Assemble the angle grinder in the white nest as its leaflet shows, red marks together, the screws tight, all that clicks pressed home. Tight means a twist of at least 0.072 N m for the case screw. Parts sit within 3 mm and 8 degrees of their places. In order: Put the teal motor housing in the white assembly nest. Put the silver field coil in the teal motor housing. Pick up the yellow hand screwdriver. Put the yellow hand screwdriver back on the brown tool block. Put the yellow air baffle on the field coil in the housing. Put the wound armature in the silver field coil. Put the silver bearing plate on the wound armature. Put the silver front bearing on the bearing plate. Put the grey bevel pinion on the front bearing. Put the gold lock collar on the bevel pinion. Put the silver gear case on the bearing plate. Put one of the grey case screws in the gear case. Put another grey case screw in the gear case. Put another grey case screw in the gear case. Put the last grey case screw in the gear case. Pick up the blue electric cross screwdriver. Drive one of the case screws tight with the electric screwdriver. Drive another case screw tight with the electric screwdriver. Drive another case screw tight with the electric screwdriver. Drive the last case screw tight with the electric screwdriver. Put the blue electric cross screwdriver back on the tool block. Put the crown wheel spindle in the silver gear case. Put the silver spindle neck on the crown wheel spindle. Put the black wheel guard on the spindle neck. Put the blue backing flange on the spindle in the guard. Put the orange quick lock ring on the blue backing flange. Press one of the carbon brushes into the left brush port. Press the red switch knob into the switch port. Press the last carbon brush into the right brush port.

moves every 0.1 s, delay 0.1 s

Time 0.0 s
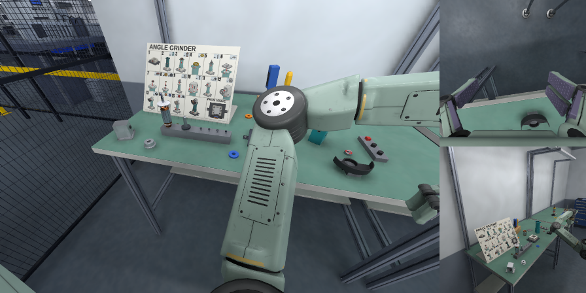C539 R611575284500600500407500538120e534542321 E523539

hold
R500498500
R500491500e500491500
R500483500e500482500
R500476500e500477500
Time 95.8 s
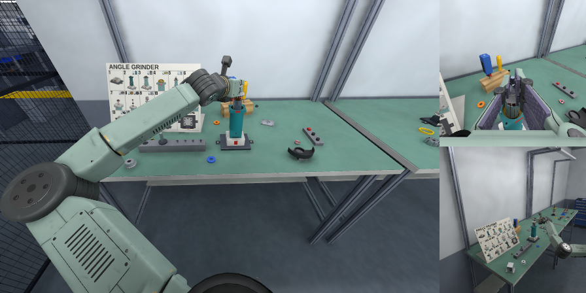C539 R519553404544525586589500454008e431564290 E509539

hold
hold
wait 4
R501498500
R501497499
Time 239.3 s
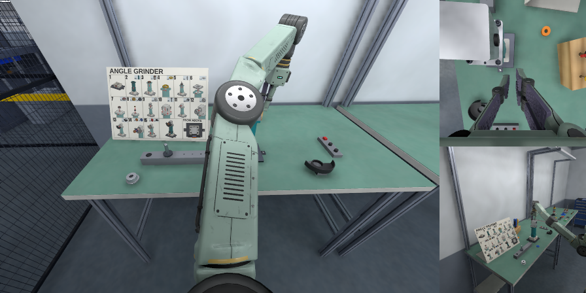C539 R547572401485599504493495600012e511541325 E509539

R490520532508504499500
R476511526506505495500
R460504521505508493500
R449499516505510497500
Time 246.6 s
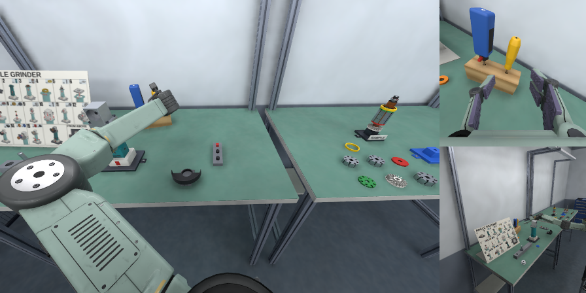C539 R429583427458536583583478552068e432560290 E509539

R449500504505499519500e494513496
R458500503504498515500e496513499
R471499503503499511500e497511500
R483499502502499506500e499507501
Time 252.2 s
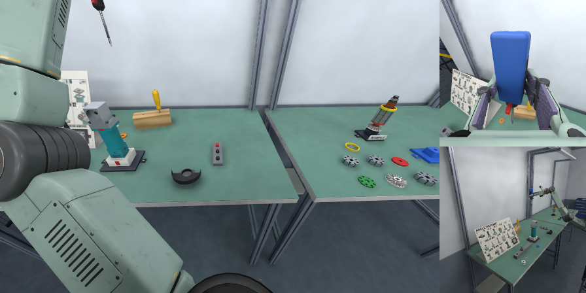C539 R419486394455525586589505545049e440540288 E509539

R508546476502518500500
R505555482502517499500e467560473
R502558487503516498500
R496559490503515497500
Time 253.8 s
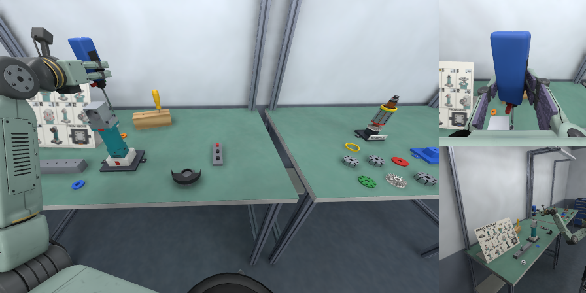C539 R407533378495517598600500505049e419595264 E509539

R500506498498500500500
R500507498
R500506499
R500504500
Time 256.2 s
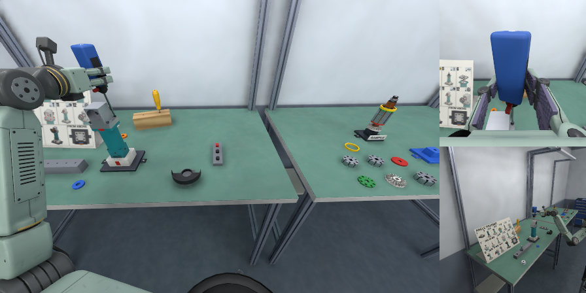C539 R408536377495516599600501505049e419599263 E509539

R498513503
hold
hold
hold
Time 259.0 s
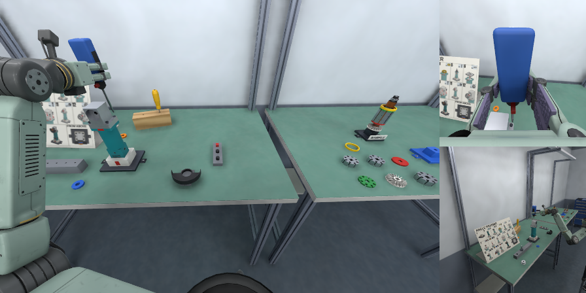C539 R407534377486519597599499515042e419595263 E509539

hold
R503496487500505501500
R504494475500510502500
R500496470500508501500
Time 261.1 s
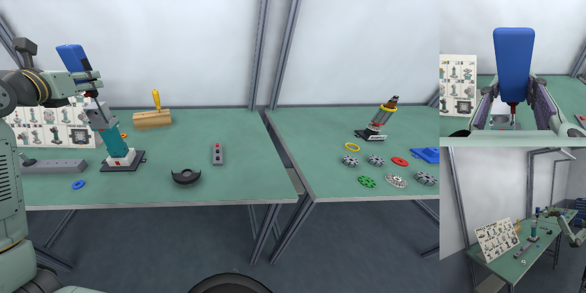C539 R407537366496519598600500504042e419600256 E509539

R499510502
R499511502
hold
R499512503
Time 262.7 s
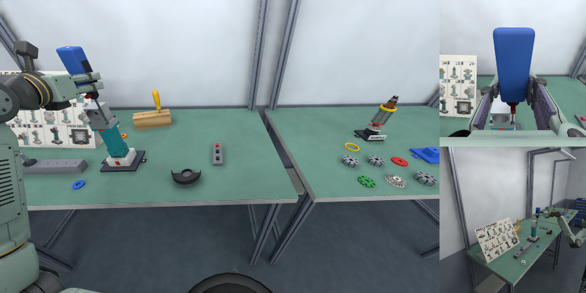C539 R407537365496518598600500504042e419602255 E509539

R499512503
hold
hold
hold
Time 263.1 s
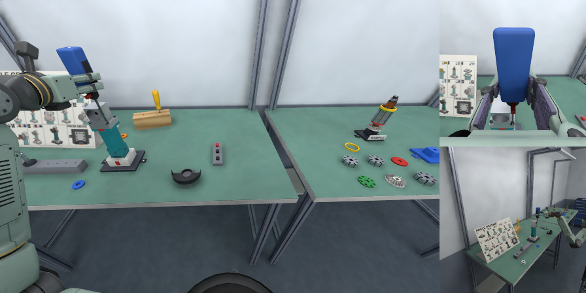C539 R407538365496517598600500504042e419602255 E509539

R499512504
hold
R499511503
hold
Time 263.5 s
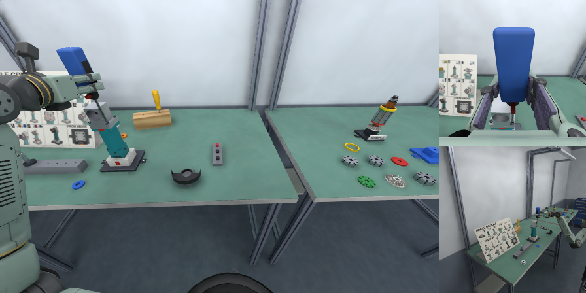C539 R407538365495518598600500505042e419602255 E509539

R500512503
hold
hold
hold
R499509503498497500500
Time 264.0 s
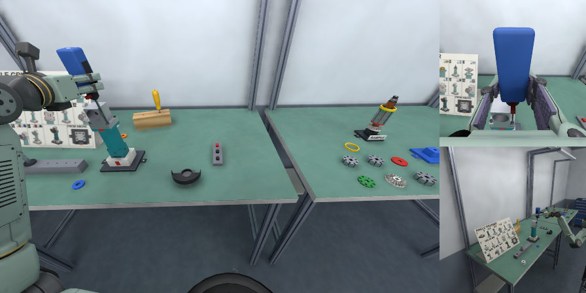C539 R407538365494518598600500506041e419602255 E509539

R499506503499492500500
R499503503499493499500
R500500503
R500493502
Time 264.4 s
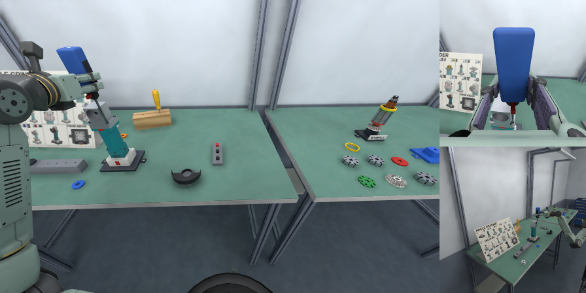C539 R407538365487518597599500514042e419601254 E509539

R500487501
R501489500
hold
hold
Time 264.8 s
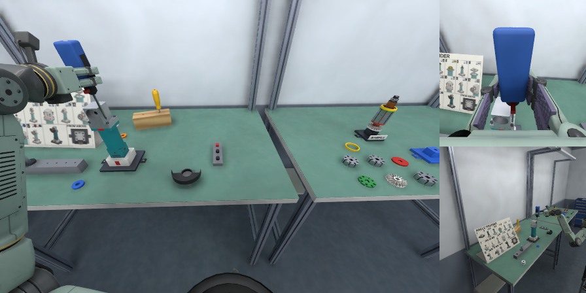C539 R407534366487519597599499514041e418598255 E509539

R501498491499505501500
R500497483499509501500
R491497485499507501500
R481499494499504500500
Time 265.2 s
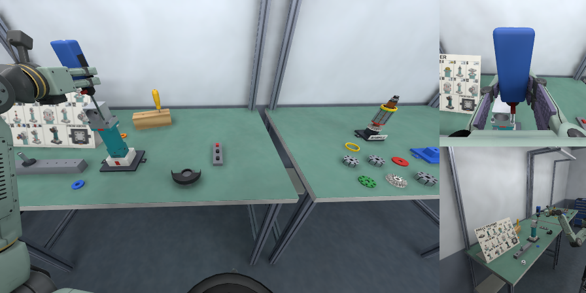C539 R408534362493519598600500507041e418598253 E509539

R475500498
R473500499
R476499501
R480500504
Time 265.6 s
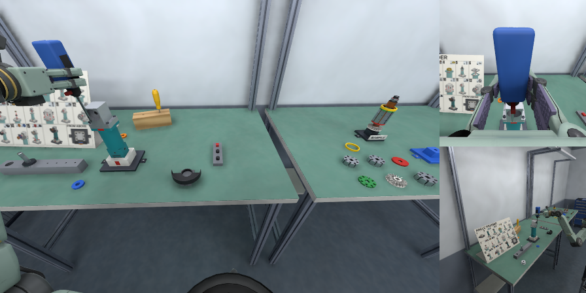C539 R398534361497520598600500503041e418596253 E509539

R489501510
R498502513
R502501510
hold
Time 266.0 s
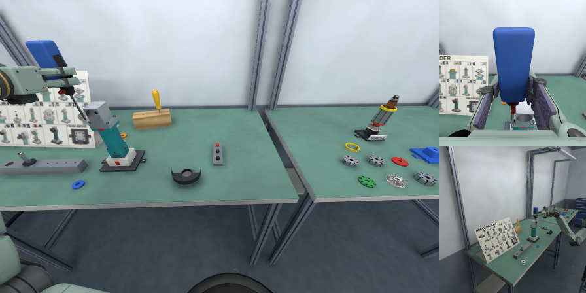C539 R393535364497521598600500503041e418595256 E509539

hold
hold
R501502500
R501505500501499500500
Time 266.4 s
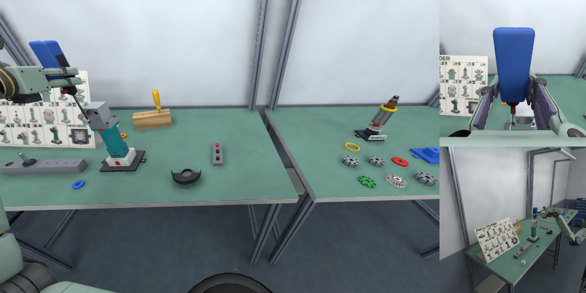C539 R393535365496520598600500504041e418595256 E509539

R501507499
R500507499500500500500
hold
hold
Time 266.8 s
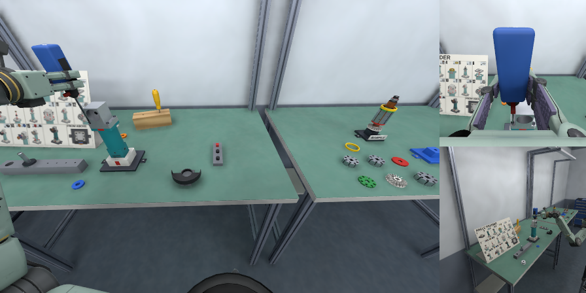C539 R393537365495519598600501505041e418598256 E509539

R500504501
hold
hold
R500506501
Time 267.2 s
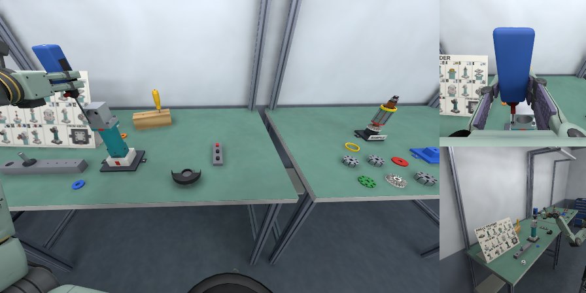C539 R393537365495519598600501505041e418598256 E509539

R500508501
R499510501
R499511502
R499512503
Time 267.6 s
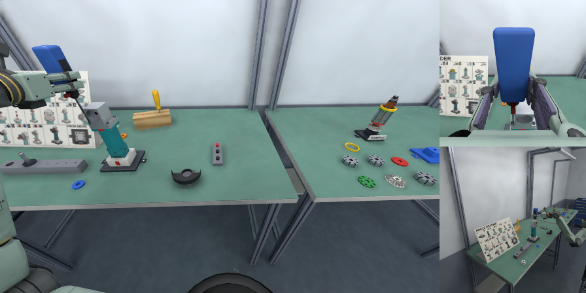C539 R393537365495518598600501505041e418599255 E509539

hold
R499512503
R499513503
hold
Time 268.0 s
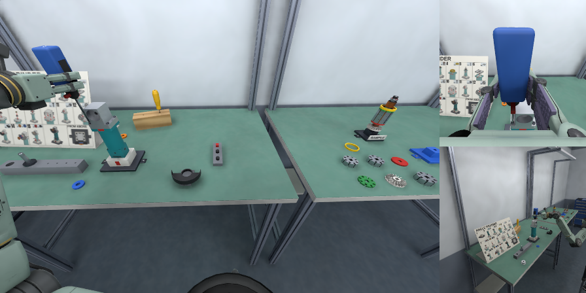C539 R393537365495517598600501505041e418599255 E509539

hold
R499512504
R499512504
hold
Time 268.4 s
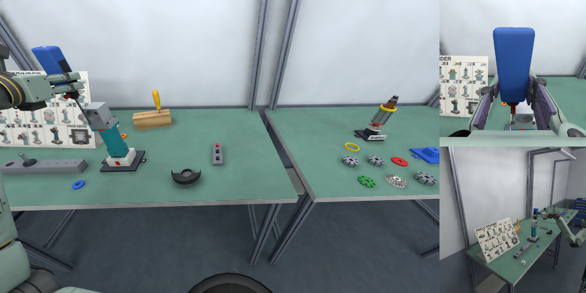C539 R393537365495517598600501505041e418600255 E509539

R499513504
hold
hold
hold
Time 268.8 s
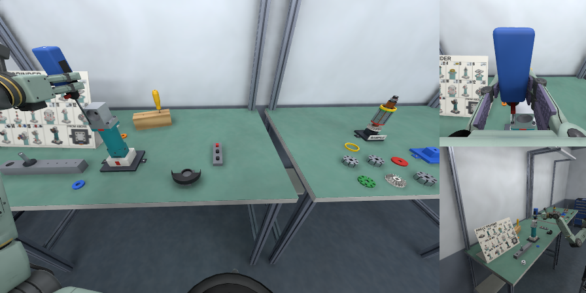C539 R393537365495517598600501505041e418600255 E509539

hold
hold
hold
R499513503
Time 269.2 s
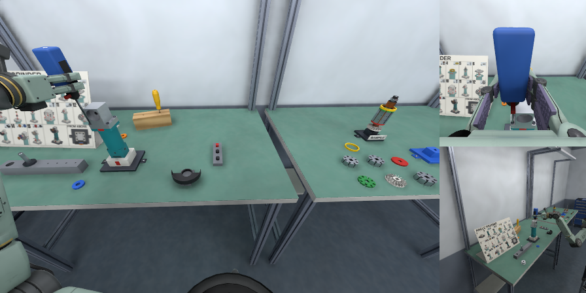C539 R393538365495517598600501505041e418600255 E509539

hold
hold
R499512504
hold
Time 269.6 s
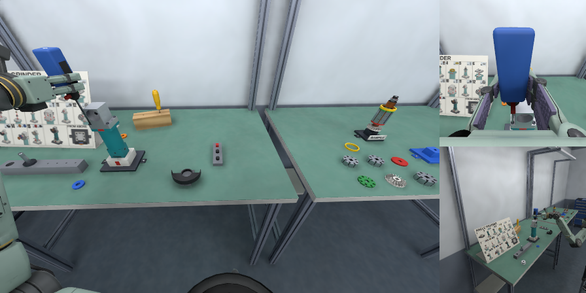C539 R393538365495517598600501505042e418600255 E509539

R500512503
R501513503
hold
hold
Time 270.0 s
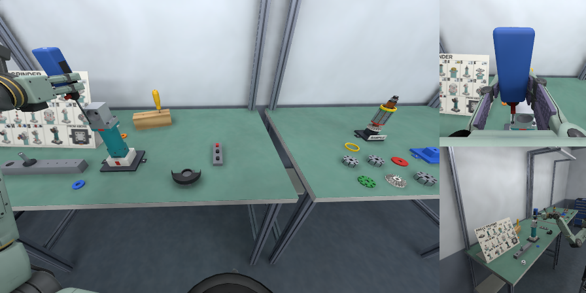C539 R393538365493517598600500507041e418600255 E509539

hold
hold
R500510504498497499500
R500507504499492499500
R500504504499493499500
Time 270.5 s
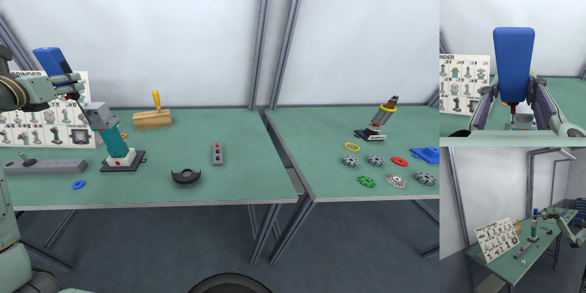C539 R393538365490517598599501510041e419601255 E509539

R499501503499497499500
R499495503
R500488502
R501488500
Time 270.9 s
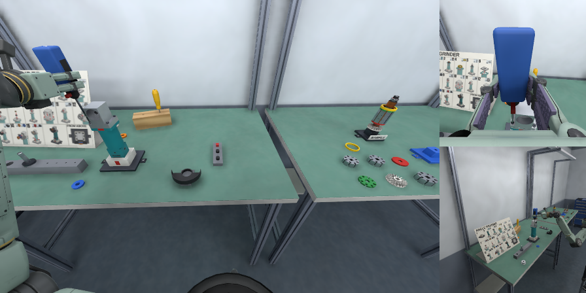C539 R393536365485519597599500515041e418598254 E509539

hold
hold
hold
R498498512499506500500
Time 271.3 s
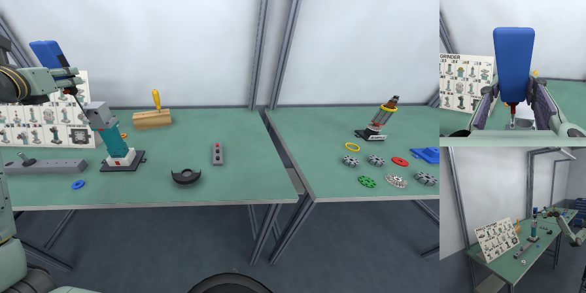C539 R393535365485518597599500515041e418597255 E509539

R496497525498510500500
R499500529498508500500
R503502524
R503501513
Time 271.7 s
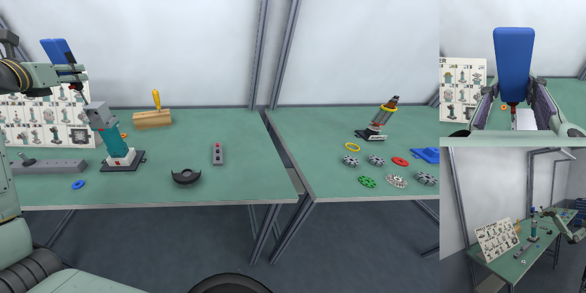C539 R392535376496520598600500504041e419592263 E509539

hold
hold
hold
R500502500500501500500
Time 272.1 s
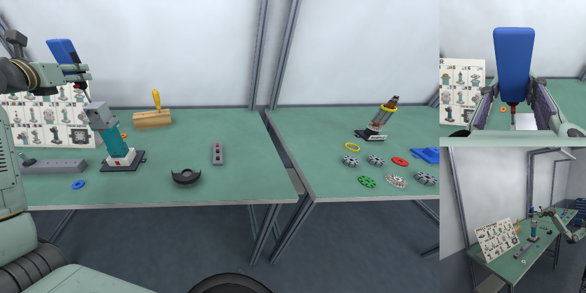C539 R393535377495520598600500505041e419592264 E509539

R500504500
R500506500500501499500
R501506500
R500504500
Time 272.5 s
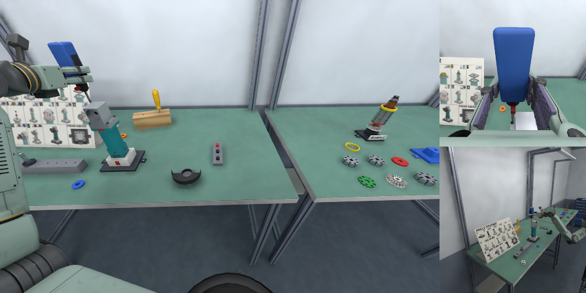C539 R392537377497520598600500503041e419593263 E509539

hold
hold
R500505501
R500507500
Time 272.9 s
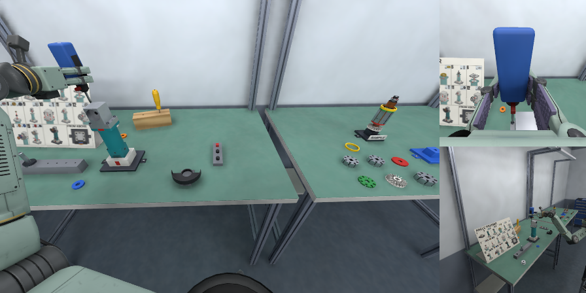C539 R393537377497519598600500503041e419594263 E509539

R500509501
R500511501
R500512502
R499513503
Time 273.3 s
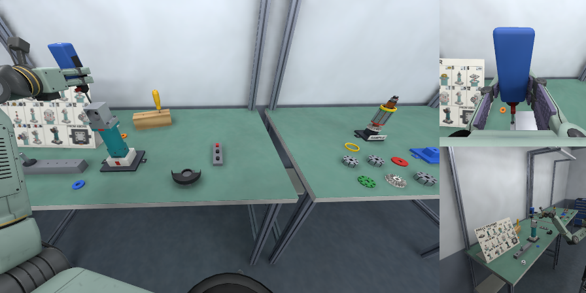C539 R393537377496517598600501503041e419595263 E509539

R499513503
hold
R499513503
R499514503
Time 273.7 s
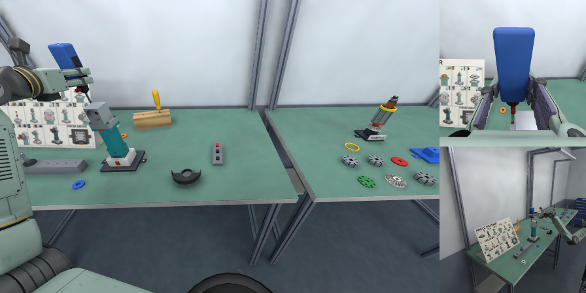C539 R393537377496517598600501503041e419596263 E509539

hold
hold
hold
hold
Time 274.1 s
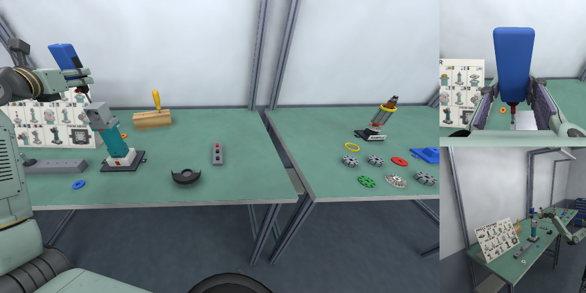C539 R393537377496517599600501503041e419596263 E509539

hold
hold
R499514504
hold
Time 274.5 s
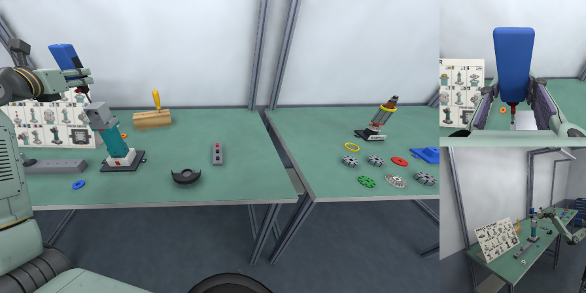C539 R393537377496517598600501503041e419596263 E509539

hold
hold
hold
R499513503
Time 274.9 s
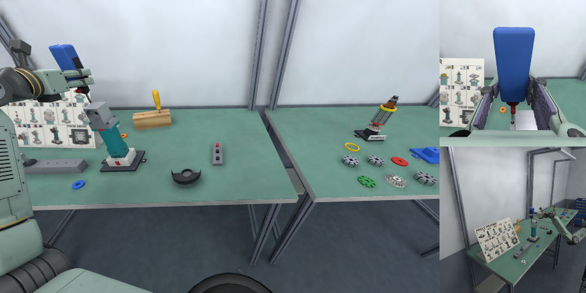C539 R393538377497518598600501503042e419596263 E509539

hold
hold
R499514503
hold
